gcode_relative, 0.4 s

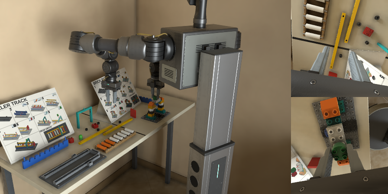R 482 -49 150, 1 0 -100, -91 -41 0, 30. L 441 300 208, 0 0 -100, 92 39 0, 41. Base. Camera -1031 999 855, 79 -50 -36, -53 -85 2

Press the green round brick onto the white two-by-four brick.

T1 G91 G1 X0.3 Y-0.2 Z-10.3 A0.0 B0.0 C0.0 S20.3
